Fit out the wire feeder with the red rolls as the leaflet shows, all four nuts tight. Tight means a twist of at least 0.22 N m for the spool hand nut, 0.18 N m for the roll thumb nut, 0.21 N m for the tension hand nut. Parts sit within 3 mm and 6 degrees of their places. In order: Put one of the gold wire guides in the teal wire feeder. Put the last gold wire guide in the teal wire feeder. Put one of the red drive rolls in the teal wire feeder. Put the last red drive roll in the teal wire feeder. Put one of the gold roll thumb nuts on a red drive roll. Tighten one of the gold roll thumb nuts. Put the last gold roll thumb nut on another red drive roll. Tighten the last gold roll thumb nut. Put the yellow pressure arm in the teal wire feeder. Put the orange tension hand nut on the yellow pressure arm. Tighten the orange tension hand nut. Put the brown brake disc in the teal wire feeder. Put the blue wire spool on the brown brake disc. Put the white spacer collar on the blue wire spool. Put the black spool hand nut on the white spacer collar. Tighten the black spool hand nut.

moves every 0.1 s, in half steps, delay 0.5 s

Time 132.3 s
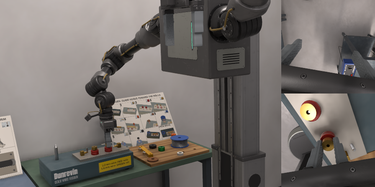C509 R458627678500600500484500599023e469530732 L525504464500600500541500409110e586426482

R499500498500616500500
R499500498500618500500
R499500498500618500500
R499500498500618500500
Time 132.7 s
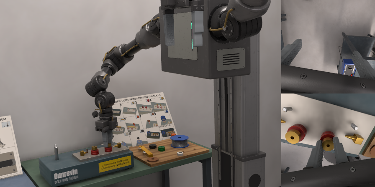C509 R458627678500600500563500577023e469531732 L525504464500600500541500409110e586426482

R499500498500616500500
R499500498500616500500e501502497
R499500498500618500500
R499500498500618500500
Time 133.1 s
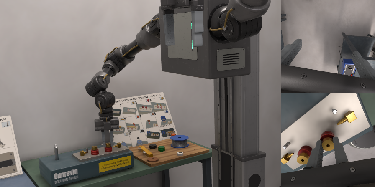C509 R458627678500600500600500504023e471532732 L525504464500600500541500409110e586426482

R499500498500616500500
R499500498500592500500
R499500498500546500500
hold
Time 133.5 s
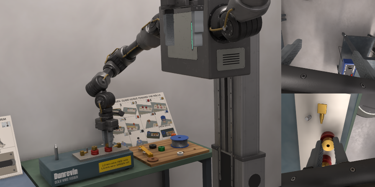C509 R458627678500600500561500421023e472533732 L525504464500600500541500409110e586426482

hold
R499500498500500500510
R499500498500500500509
hold
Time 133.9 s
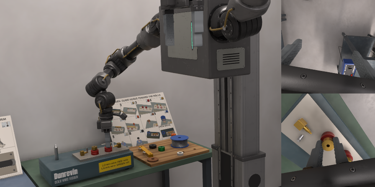C509 R458627678500600500498500400023e473535733 L525504464500600500541500409110e586426481

R500500500
R501500502500490500500
R501500502500452500500
R503500501500410500500
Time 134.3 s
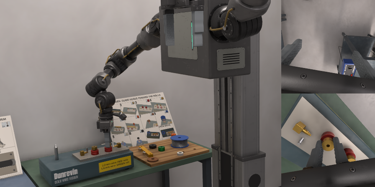C509 R458627678500600500491500400023e473535732 L525504464500600500541500409110e586426481

R500500500500388500500
R500500500500384500500
R500500500500384500500
R500498500500384500500
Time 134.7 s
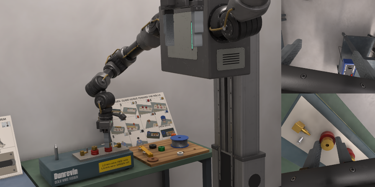C509 R458627677500600500494500400032e473535732 L525504464500600500541500409110e586426481

R500498500500382500500e489490497
R500500500500382500500
R500500500500382500500
R500500500500382500500
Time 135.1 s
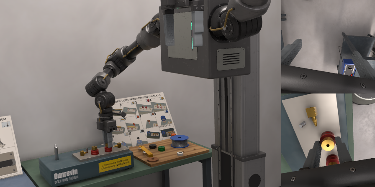C509 R458627678500600500562500421032e472534732 L525504464500600500541500409110e586426481

R500500500500382500500
R501500502500386500500
R501500502500386500500
R500500500500382500500
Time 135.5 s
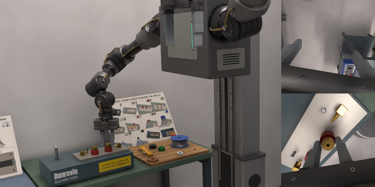C509 R458627677500600500600500504032e470532732 L525504464500600500541500409110e586426482

R500500500500382500500
R500500500498384501500
R500498500498384501500e493488499
R500500500500384500500
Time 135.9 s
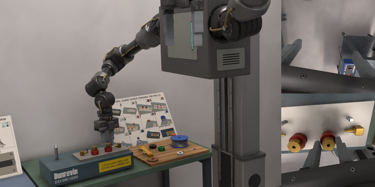C509 R458627678500600500571500571032e469531732 L525504464500600500541500409110e586426482

R500500500500382500500
R500500500500384500500
R500500500500384500500
R500500500500384500500
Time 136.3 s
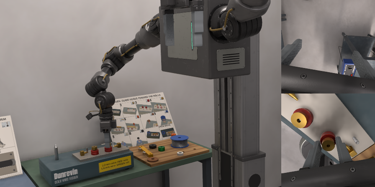C509 R458627678500600500494500600032e469530732 L525504464500600500541500409110e586426482

R500500500500382500500
R500500500500382500500
R500500500500384500500
R500500500499392498468
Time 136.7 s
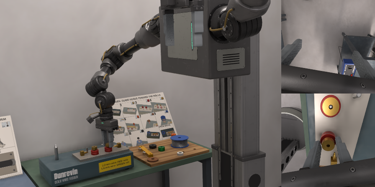C509 R458627678500600500421500562032e467529731 L525504464500600500541500409110e586426482

R500498500499430498500
hold
hold
R499500498500508500500
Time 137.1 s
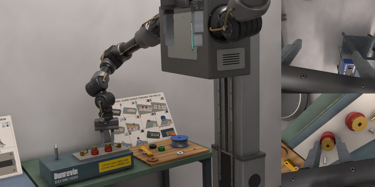C509 R458627678500600500402500482032e466528731 L525504464500600500541500409110e586426482

R499500498500548500500e497496499
R499500498501592502500
R499500498501614502500
R500500500500618500500
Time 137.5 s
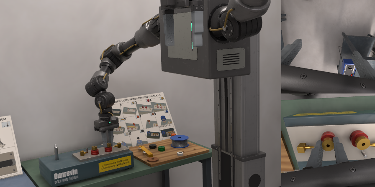C509 R458627678500600500424500435024e466527731 L525504464500600500541500409110e586426482

R500500500500618500500
R500500500500618500500
R499500498500620500500
R499500498500620500500
